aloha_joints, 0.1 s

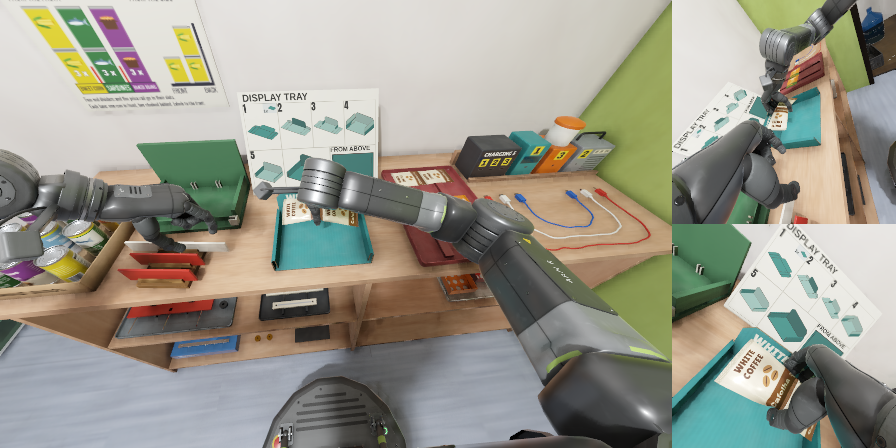R joints 76 16 -72 103 32 -96 74, 525 6 88, 12 0 -99, 99 0 12, 51, tips 15 13 124, 21 77 125, 4 79 125, -13 73 122, -28 75 109. L joints 77 79 -59 123 108 -59 -18, 390 230 166, 8 -13 -99, -49 86 -16, 29, tips 15 -16 124, 15 -77 125, 7 -44 74, -10 -41 66, -22 -39 60. Torso joints 258. Base. Head -5 44. Camera 109 -5 495, 67 -6 -74, -9 -100 1
[1.339, 1.377, -1.028, 2.151, 1.886, -1.038, -0.315, 0.30, 0.015, -0.016, 0.124, 0.015, -0.077, 0.125, 0.007, -0.044, 0.074, -0.010, -0.041, 0.066, -0.022, -0.039, 0.060, 1.333, 0.288, -1.264, 1.800, 0.560, -1.670, 1.285, 0.53, 0.015, 0.013, 0.124, 0.021, 0.077, 0.125, 0.004, 0.079, 0.125, -0.013, 0.073, 0.122, -0.028, 0.075, 0.109, 0.258, 0.000, 0.000, 0.000, -0.086, 0.767]

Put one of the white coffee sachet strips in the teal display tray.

[1.339, 1.377, -1.028, 2.151, 1.886, -1.038, -0.315, 0.30, 0.015, -0.016, 0.124, 0.015, -0.077, 0.125, 0.007, -0.044, 0.074, -0.010, -0.041, 0.065, -0.021, -0.039, 0.060, 1.323, 0.287, -1.272, 1.796, 0.548, -1.662, 1.288, 0.52, 0.014, 0.013, 0.124, 0.021, 0.078, 0.125, 0.004, 0.079, 0.125, -0.013, 0.074, 0.122, -0.028, 0.075, 0.109, 0.258, 0.000, 0.000, 0.000, -0.086, 0.767]
